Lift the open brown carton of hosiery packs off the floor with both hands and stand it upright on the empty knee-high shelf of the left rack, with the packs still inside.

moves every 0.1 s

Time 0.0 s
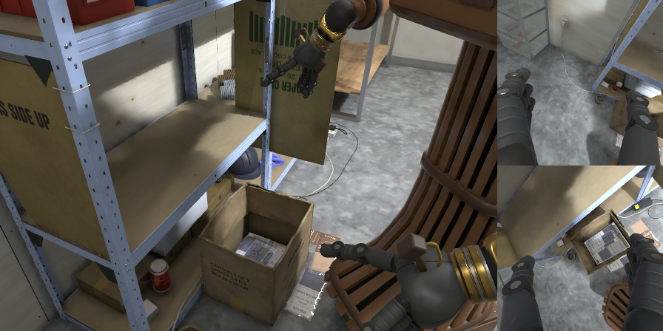C534 R529601503450585517577535553126t500425645i523574647m500574647r477574647e618532552 L531600325415550515509486599126t500576645i523426647m500426647r477426647e663553330

Rt500501500i500499500m500499500r500499500 Lt500499500i500501500m500501500r500501500
R499503497496502501500t500509500i500491500m500491500r500491500 L500503500501499499500t500491500i500509500m500509500r500509500
R498507493490506503500t500512500i500488500m500488500r500488500 L501508500503499497500t500488500i500512500m500512500r500512500
R498513489483511503500t500511499i500489499m500489499r500489499 L500513500506498495500t500489500i500511500m500511500r500511500
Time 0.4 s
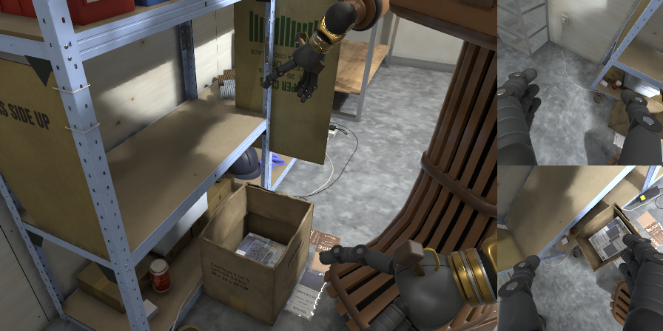C534 R529603501448585512579542544111t500434646i523563647m500563647r477563647e618532552 L531603325416552516508482598112t500566645i523436647m500436647r477436647e663554331

R498519485476515503500t500508499i500490499m500490499r500490499 L500518500509496493500t500492500i500511500m500511500r500511500
R499523482469520502500t500507500i500489500m500489500r500489500 L499524501512495490500t500493500i500511500m500511500r500511500
R503527481464525500500t500506500i500488500m500488500r500488500 L499528503514494489500t500494500i500511500m500511500r500511500
R506527483462528497500t500507500i500489500m500489500r500489500 L499530507515494488500t500494500i500510500m500510500r500510500
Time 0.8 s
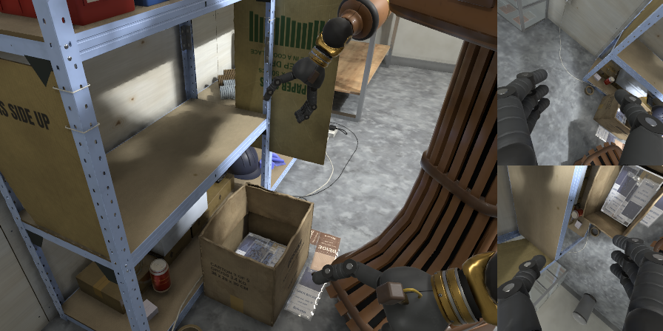C534 R529614492447584489585552492090t500442645i523550647m500550647r477550647e620532551 L531614326423560520496463593092t500558646i523449647m500449647r477449647e657558335

R507525486461529494500t500507499i500495500m500495500r500495500 L500530509515494487500t500493499i500504500m500504500r500504500
R507522489462530492500t500508499i500496500m500496500r500496500 L499528512516494486500t500492499i500503500m500503500r500503500
R507519493463531490500t500509500 L499527515516494486500t500498500i500501500m500501500r500501500
R506515496464532489500t500501500i500497500m500497500r500497500 L499525518516494486500t500496501i500505500m500505500r500505500
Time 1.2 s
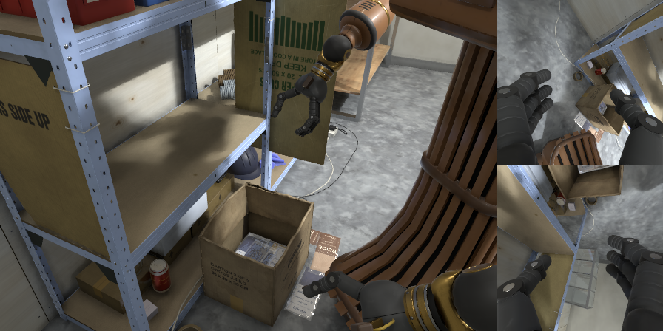C534 R532623488447578467571520432077t500450645i523545647m500545647r477545647e622532550 L530627333434569530478445580082t500553645i523453647m500453647r477453647e649564341

R504512498465533489500t500508500i500493500m500493500r500493500 L499523520516495486500t500497500i500501500m500501500r500501500
R501509500466533489500t500501500i500499500m500499500r500499500 L498520522516496486500t500494500i500502500m500502500r500502500
R498507503467533490500t500509500i500497500m500497500r500497500 L498518524516496486500t500486499i500506500m500506500r500506500
R494503505467533491500t500501500i500503500m500503500r500503500 L498516526516496486500t500498500i500501500m500501500r500501500
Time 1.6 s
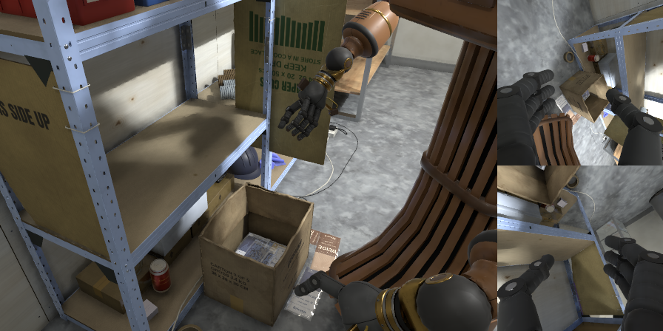C534 R532627488439567458528469409068t500455645i523541647m500541647r477541647e624534547 L530636343446572543460433563069t500544645i523458647m500458647r477458647e639569347

R491500506466534491500 L498514527515497486500i500498500m500498500r500498500
R488498508466534492500 L498511528514498487500t500504500
R485496509466534494500 L498509530514498487500
R484494512466534495500 L498507530514499487500
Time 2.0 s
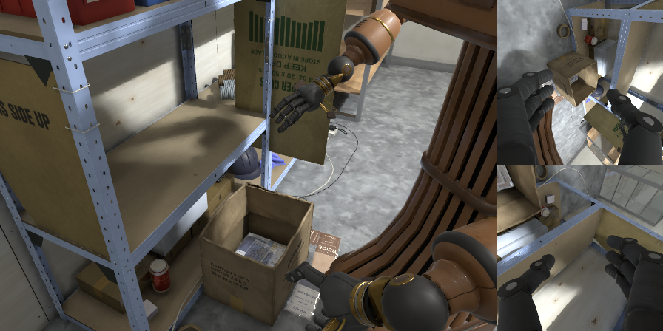C534 R525625492425554461479425437071t500455645i523544647m500544647r477544647e626537544 L529641356458571557445430546075t500547645i523455647m500455647r477455647e630571353

R484494515466534496500 L498505529513499487500
R484494518465534497500 L498502528512500487500
R484494521465534498500 L499501529512500488500
R486496523466534498500 L499499528511501488500
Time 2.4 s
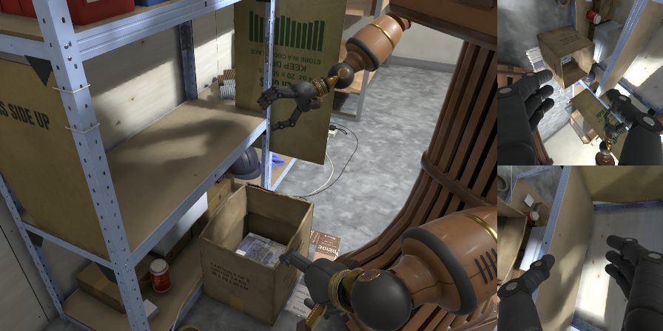C534 R518622501411542479457410500072t500455645i523544647m500544647r477544647e627540540 L529642369471565570431435532075t500547645i523455647m500455647r477455647e621572357

R489498525466534499500 L499498527510501489500
R492500527466534500500 L498496525509501489500
R496503529466535501500 L499495524509502489500
R500507529467535501500 L499494524509502490500
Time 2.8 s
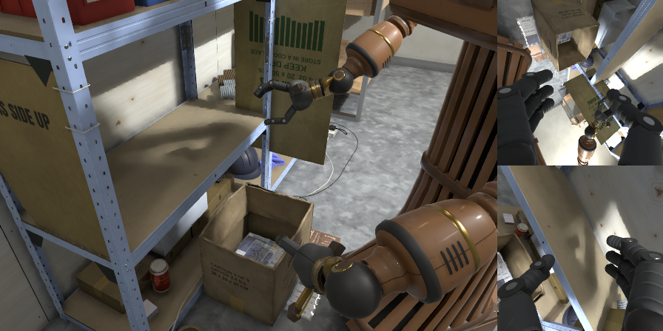C534 R515623514408538506475428564072t500454645i523544647m500544647r477544647e628544535 L528640381483558580422443525075t500547645i523455647m500455647r477455647e613572361

R504511529467536501500 L500494523508502490500
R508514527468536501500 L500494522507503490500
R513518525469537501500 L500493521507503491500
R516520521472535500500 L500493519506503492500
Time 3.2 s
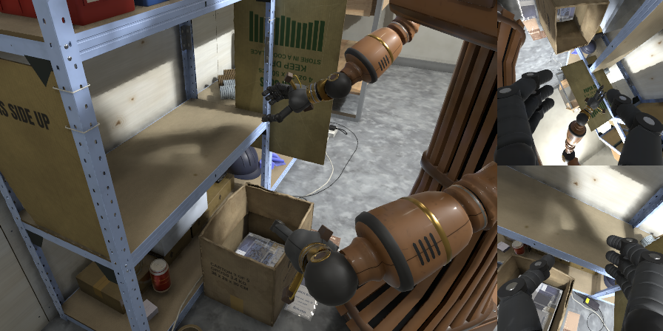C534 R519630526419547534520468592072t500454645i523544647m500544647r477544647e628547531 L529637390494550586415452522075t500547645i523455647m500455647r477455647e607572365

R517519515476530500500 L500493516505502493500
R516516510481524500500 L500494513504502494500
R514513506486519499500 L501496509503502496500
R510510503490514499500 L500497506502501497500
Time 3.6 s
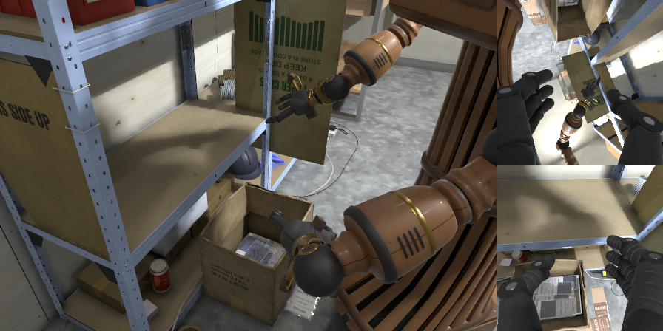C534 R526637530432558545549490587072t500454645i523544647m500544647r477544647e627549528 L529635395500546589413457522075t500547645i523455647m500455647r477455647e603571367

R506506502493509499500 L500497504502501498500
R504503501496505499500 L500498503
R502501500499502500500
hold
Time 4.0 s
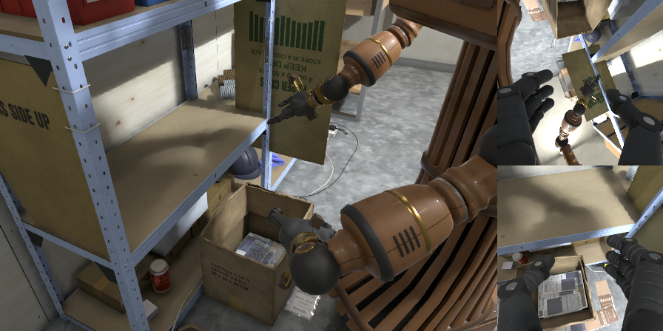C534 R528639531437561547557496582072t500454645i523544647m500544647r477544647e627550528 L529634397501545589412458522075t500547645i523455647m500455647r477455647e602571368

hold
hold
R499501500 L500501499
R500504500e500504501 L500504500e501504500
R500508500e500508501 L500508500e501509501
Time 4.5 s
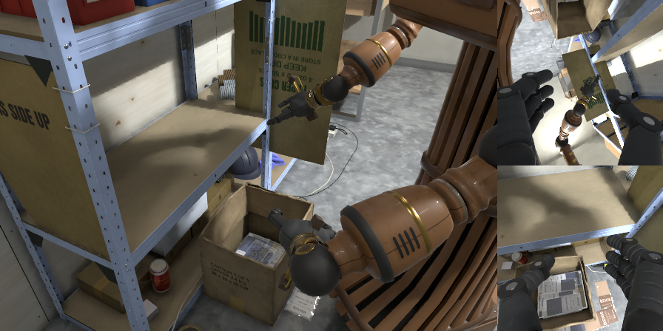C534 R527639531436561547557495582072t500454645i523544647m500544647r477544647e627551527 L529635396501545589412458522075t500547645i523455647m500455647r477455647e602571367

R500511500e500512501 L501512500e501514501
R500515500e500516501 L500516500e501517500
R500520500e500520500 L500520500e501520500
R500523500e499522499 L500523500e499521500
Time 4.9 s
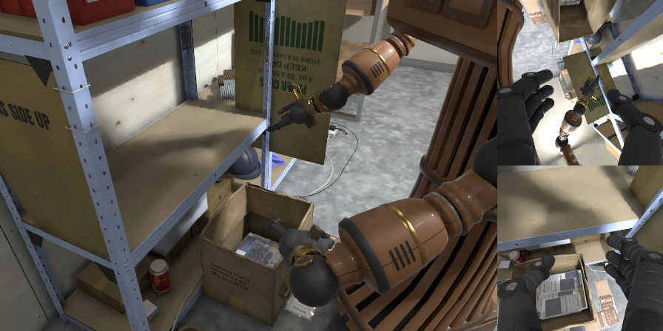C534 R528647531436561547557495582072t500454645i523544647m500544647r477544647e627558527 L529642396501545589412458522075t500547645i523455647m500455647r477455647e602579368

R500526500e499523497 L500526500e498520499
R500525500e499522498 L500524500e498520499
R500521500e500521500 L500521500e500520500
R500519500e500520501 L500519500e501521500
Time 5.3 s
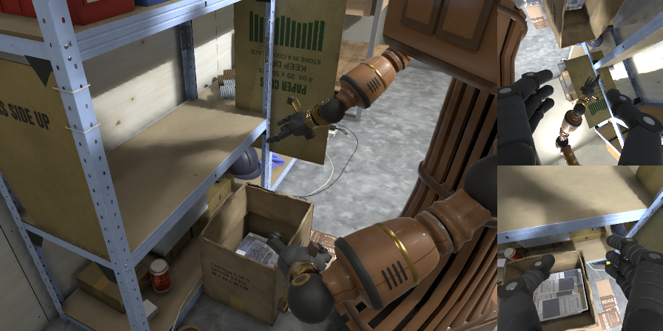C534 R527656531436561547557495582072t500454645i523544647m500544647r477544647e627568527 L529652397501545589412458522075t500547645i523455647m500455647r477455647e601587367

R501520500e500520501 L500520500e501521500
R500521500e500521500 L500521500e501521500
R500521500e500521500 L500521500e500521500
R500521500e500521500 L500521500e500521500
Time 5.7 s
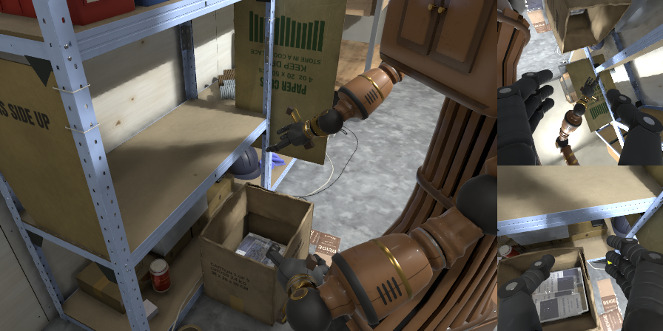C534 R527667531436561547557495582072t500454645i523544647m500544647r477544647e627577527 L529662396501545589412458522075t500547645i523455647m500455647r477455647e601597367

R501520500e500520500 L500520500e501521500
R500521500e500521500 L500521500e500521500
R500520500e500521501 L500520500e501521500
R500521500e500521500 L500521500e501521500
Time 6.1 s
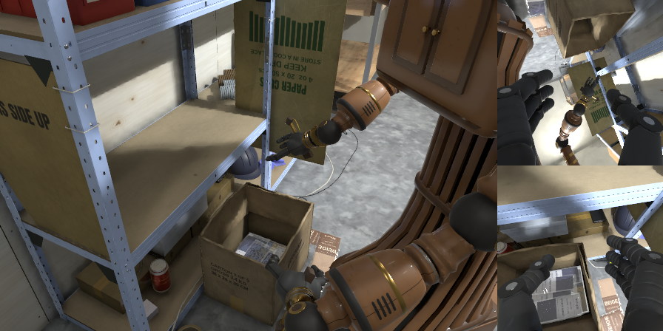C534 R528675531436561547557495582072t500454645i523544647m500544647r477544647e627586527 L529670396501545589412458522075t500547645i523455647m500455647r477455647e601606367

R500520500e500520501 L500520500e501521500
R500520500e500521500 L500520500e501521500
R500521500e500521500 L500521500e500521500
R500522500e500521499 L500522500e500521500
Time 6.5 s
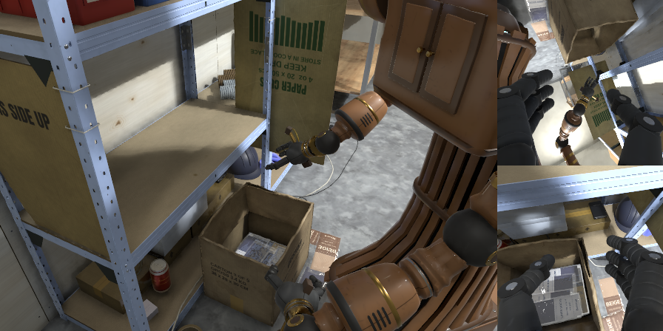C534 R528684531436561547557495582072t500454645i523544647m500544647r477544647e627595527 L529679396501545589412458522075t500547645i523455647m500455647r477455647e601615367

R500520500e500520501 L500520500e501521500
R500519500e500520501 L500519500e501521501
R500521500e500521500 L500521500e501521500
R500522500e500522499 L500522500e500521500
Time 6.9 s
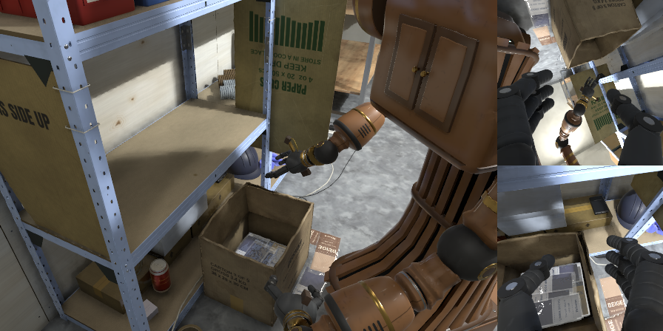C534 R527695531436561547557495582072t500454645i523544647m500544647r477544647e627605527 L529690396501545589412458522075t500547645i523455647m500455647r477455647e601625367

R500521500e500521500 L500521500e500521500
R500520500e500520500 L500520500e501521500
R500520500e500520500 L500520500e501521501
R500520500e500520500 L500520500e501521500
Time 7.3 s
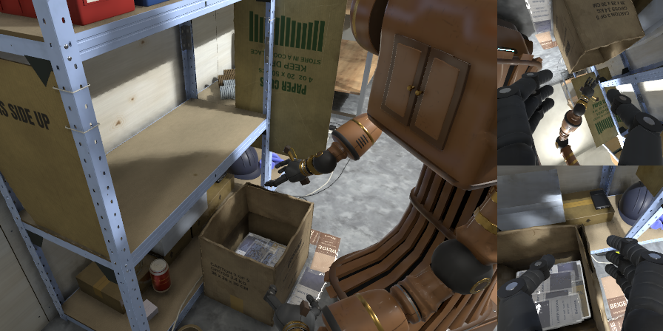C534 R527703531436561547557495582072t500454645i523544647m500544647r477544647e627614527 L529698396501545589412458522075t500547645i523455647m500455647r477455647e601634367

R500519500e500520501 L500520500e501521501
R501517500e501519502 L500517500e503522501
R501514500e501517503 L501514500e504521502
R500510500e501512502 L501510500e503514501
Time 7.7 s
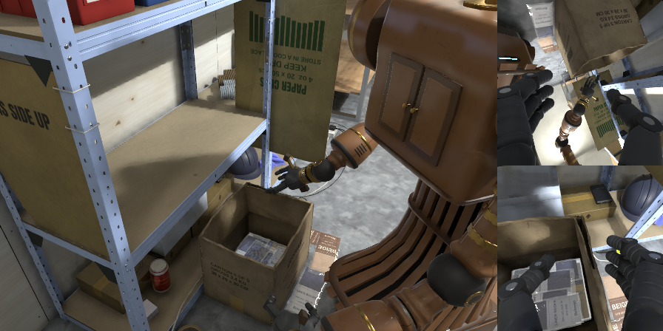C534 R528711531436561547557495582072t500454645i523544647m500544647r477544647e627622528 L529707396501545589412458522075t500547645i523455647m500455647r477455647e602643368

R500505500e500506501 L500505500e500506500
R500502500
hold
hold
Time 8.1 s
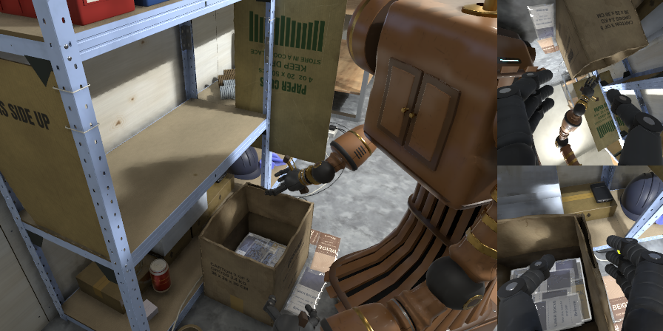C534 R528713531436561547557495582072t500454645i523544647m500544647r477544647e627624528 L529708396501545589412458522075t500547645i523455647m500455647r477455647e602645368

R495505505500500499500
R488510511501499498500
R481516516502499497500
R478521519502499496500
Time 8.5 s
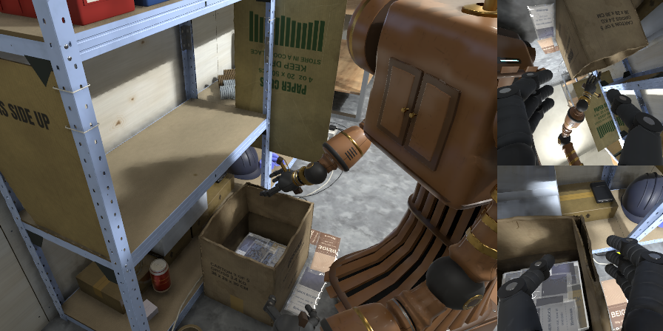C534 R521718536438562548556492583072t500454645i523544647m500544647r477544647e622626529 L529708396501545589412458522075t500547645i523455647m500455647r477455647e602645368

R476523521502498496500
R477523520502498496500
R481521517502499496500
R485517513502499497500
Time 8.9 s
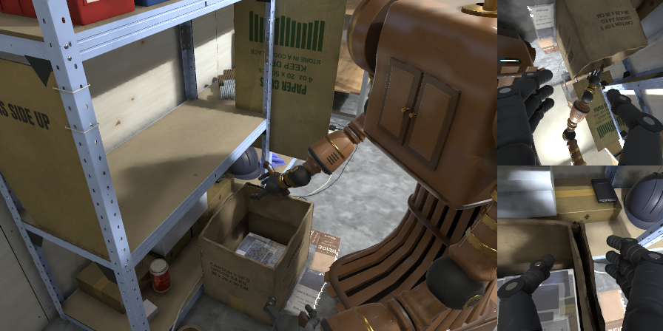C534 R512728544440564548553486584072t500454645i523544647m500544647r477544647e609631529 L529708396501545589412458522075t500547645i523455647m500455647r477455647e602645368

R489512509501499498500
R492508506
R495506504500500499500
R497504502
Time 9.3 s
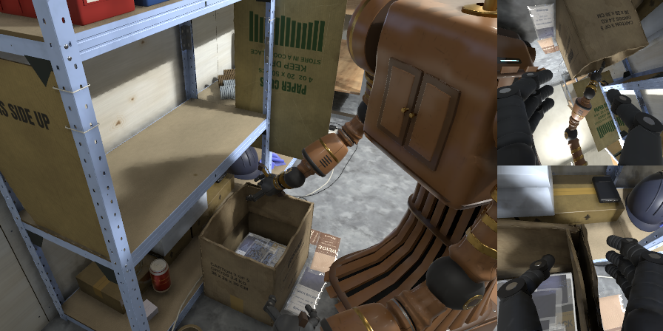C534 R509731547441565549552485584072t500454645i523544647m500544647r477544647e604634528 L529708396501545589412458522075t500547645i523455647m500455647r477455647e602645368

hold
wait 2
Rt500505500i500495500m500495500r500495500
hold
Rt500505500i500495500m500495500r500495500
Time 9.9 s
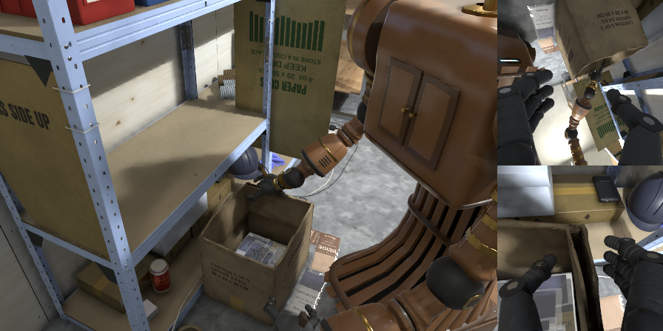C534 R509732547441565549552485584064t500458645i523540647m500540647r477540647e604634528 L529708396501545589412458522075t500547645i523455647m500455647r477455647e602645368

Rt500505500i500495500m500495500r500495500
Rt500505500i500495500m500495500r500495500
Rt500505500i500495500m500495500r500495500
Rt500505500i500495500m500495500r500495500
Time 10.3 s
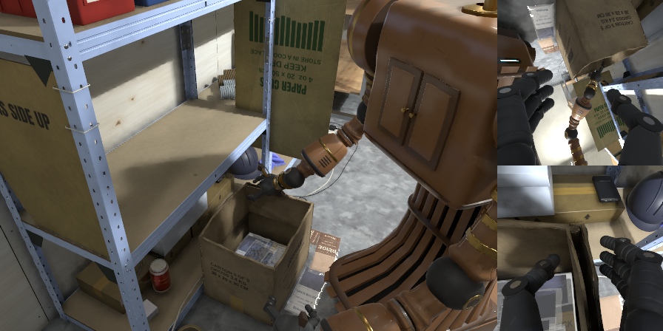C534 R509732547441565549552485584054t500463645i523535647m500535647r477535647e604634528 L529708396501545589412458522075t500547645i523455647m500455647r477455647e602645368

Rt500505500i500495500m500495500r500495500
Rt500505500i500495500m500495500r500495500
Rt500505500i500495500m500495500r500495500
Rt500505500i500495500m500495500r500495500
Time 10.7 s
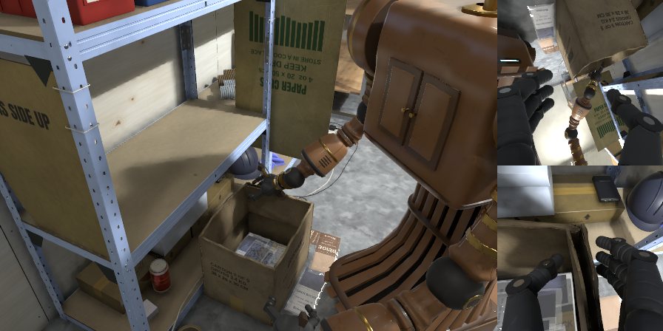C534 R509732547441565549552485584043t500468645i523529647m500529647r477529647e604634528 L529708396501545589412458522075t500547645i523455647m500455647r477455647e602645368

Rt500505500i500495500m500495500r500495500
Rt500505500i500495500m500495500r500495500
Rt500506500i500495500m500495500r500495500
Rt500506500i500495500m500495500r500495500
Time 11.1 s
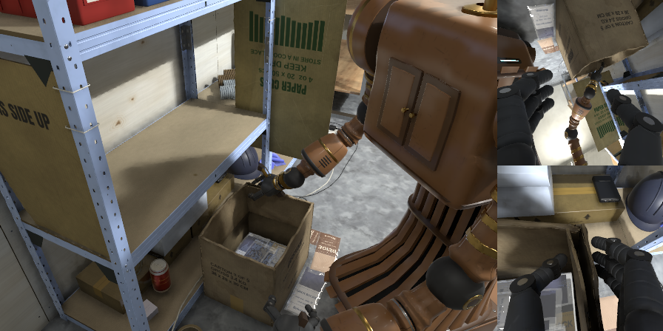C534 R509732547441565549552485584031t500474645i523523647m500523647r477523647e604634528 L529708396501545589412458522075t500547645i523455647m500455647r477455647e602645368

Rt500506500i500495500m500495500r500495500
Rt500506500i500495500m500495500r500495500
Rt500506500i500495500m500495500r500495500
Rt500506500i500495500m500495500r500495500
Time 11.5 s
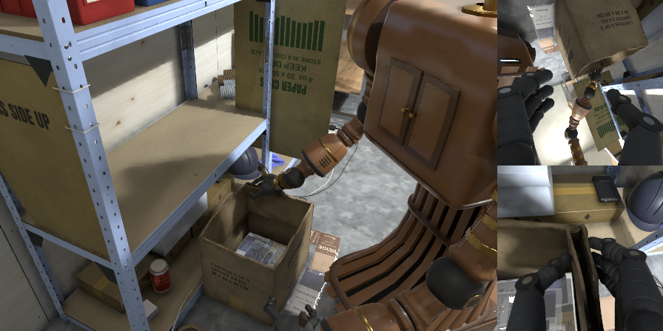C534 R509732547441565549552485584019t500481645i523517647m500517647r477517647e604634528 L529708396501545589412458522075t500547645i523455647m500455647r477455647e602645368

Rt500506500i500495500m500495500r500495500
Rt500506500i500495500m500495500r500495500
Rt500505500i500500499m500495500r500495500
Rt500506500m500500499r500495500
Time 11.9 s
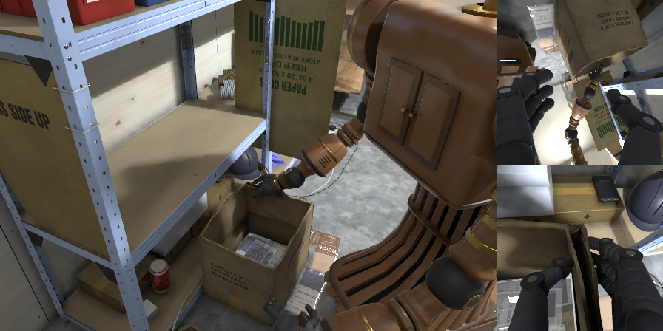C534 R509732547441565549552485584010t500486645i523516647m500514647r477513647e604634528 L529708396501545589412458522075t500547645i523455647m500455647r477455647e602645368

Rt500502499i500498499m500498499r500499499
Rt500509496i500492498m500494498r500495498
Rt500516492i500488497m500489496r500491496
Rt500521489i500486496m500486495r500488495
R500499500m500487495r500488495
R499497498501500499500i500487495
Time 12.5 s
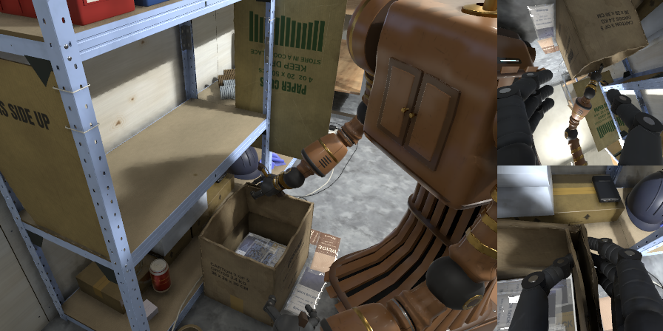C534 R509732547441565549552484584007t500488645i523514647m500513647r477511646e604634528 L529708396501545589412458522075t500547645i523455647m500455647r477455647e602645368

R497492494503500498500
R495487489504500498500
R494484484504500498500
R495485477504500498500
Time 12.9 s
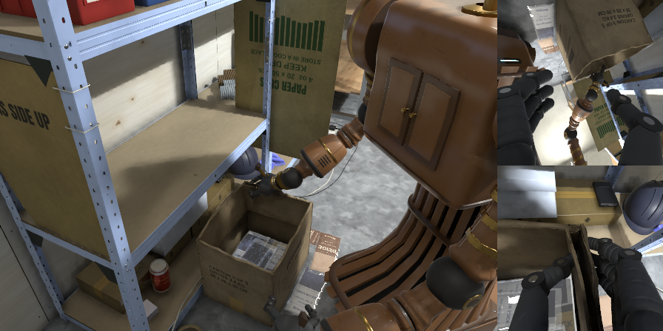C534 R507727542443564552552478583007t500488645i523514647m500513647r477511646e604635526 L529708396501545589412458522075t500547645i523455647m500455647r477455647e602645368

R497487471504499498500
R500491468503499498500
R502495467
R503498466
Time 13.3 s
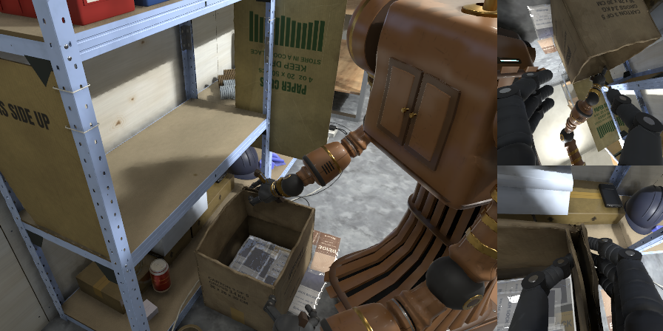C534 R507724528444563554551475582007t500488645i523514647m500513647r477511646e607638518 L529708396501545589412458522075t500547645i523455647m500455647r477455647e602645368

R504499466
R504499466
R504499466
R503499469
